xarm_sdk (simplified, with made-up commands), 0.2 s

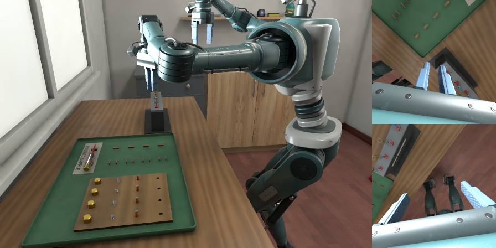R 416 -2 331, 0 0 -100, 0 -100 0, 110. L 434 323 202, 0 0 -100, 97 -26 0, 20. Base. Camera -187 1048 442, 51 -77 -38, -84 -55 0
right.set_servo_cartesian([416.5, -2.3, 330.9, -180.0, 0.0, 0.0])
right.set_gripper_position(850)
left.set_servo_cartesian([434.3, 323.1, 201.9, 179.8, 0.0, 75.2])
left.set_gripper_position(152)
base.move(0.0, 0.0, 0.0)

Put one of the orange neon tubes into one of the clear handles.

right.set_servo_cartesian([416.6, -2.5, 330.9, -180.0, 0.0, 0.0])
left.set_servo_cartesian([410.2, 363.8, 186.6, 179.9, -0.1, 75.2])
